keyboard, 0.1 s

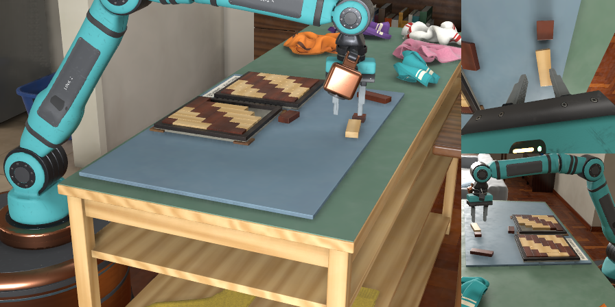R 269 551 1614, 0 100 0, 99 0 -14, 45. Camera 612, 0 38 93, 100 1 0

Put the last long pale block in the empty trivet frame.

> d1 f1 s1 e1
